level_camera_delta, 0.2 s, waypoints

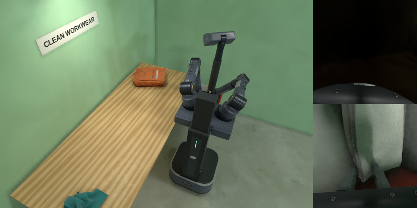R 621 1503 1655, 20 89 42, 38 -46 80, 34. L 466 1502 1728, 20 88 43, 38 -47 80, 32. Base. Camera 2184, 0 68 73, 100 1 0

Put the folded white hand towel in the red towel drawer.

R493493485 L493494486500500500505 B500500500
